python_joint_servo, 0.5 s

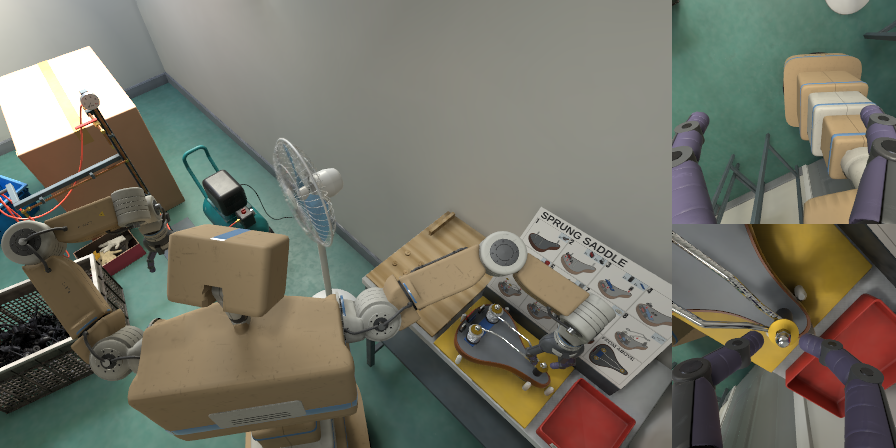R joints 145 65 62 78 72 24 -131, -56 -713 131, 0 1 -100, -37 -93 0, 30, tips 0 -26 146, 0 21 147. L joints 134 34 -105 116 -84 36 -100, 331 238 264, 0 0 -100, 0 -100 0, 126, tips 0 75 146, 0 -74 147. Torso joints 495. Base. Camera -374 -193 1203, 63 -3 -77, -13 -99 -7
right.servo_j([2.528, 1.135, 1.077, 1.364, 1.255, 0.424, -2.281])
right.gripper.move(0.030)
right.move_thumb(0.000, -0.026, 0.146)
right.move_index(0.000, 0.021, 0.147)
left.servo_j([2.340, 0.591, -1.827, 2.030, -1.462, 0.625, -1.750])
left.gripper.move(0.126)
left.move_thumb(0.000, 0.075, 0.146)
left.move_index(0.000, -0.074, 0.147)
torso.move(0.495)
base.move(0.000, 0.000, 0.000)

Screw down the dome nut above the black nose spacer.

right.servo_j([2.516, 1.142, 1.097, 1.368, 1.243, 0.415, -2.287])
right.gripper.move(0.017)
right.move_thumb(0.000, -0.019, 0.146)
right.move_index(0.000, 0.013, 0.147)
